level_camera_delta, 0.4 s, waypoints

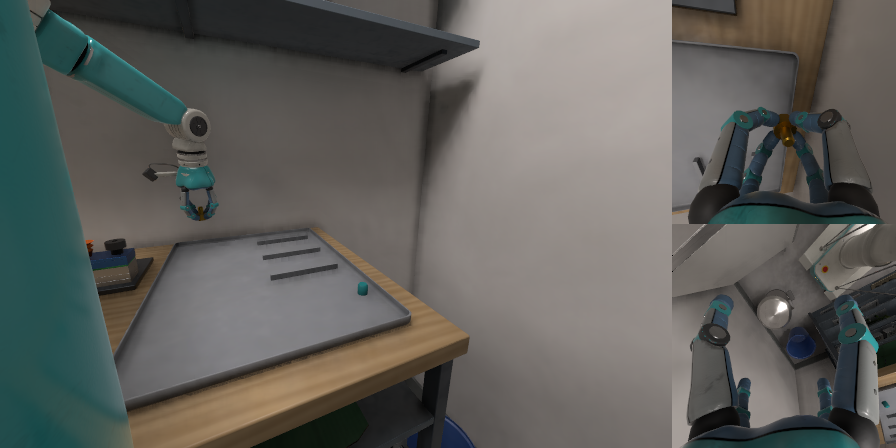R 400 74 7, 0 100 0, -64 0 77, 126, tips 0 -73 123, 72 0 123, 0 72 123, -72 0 123. L -343 143 631, -9 98 18, -95 -14 27, 19, tips 0 17 122, 16 0 121, 0 -16 121, -17 0 122. Base. Head 50 15. Camera 1116, 0 26 97, 100 0 0

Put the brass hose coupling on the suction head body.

R500499500500500500500t500500500i500500500m500500500 L445462464497470498486t500490495i485500492m502515492r517500491 B499500500 E499500
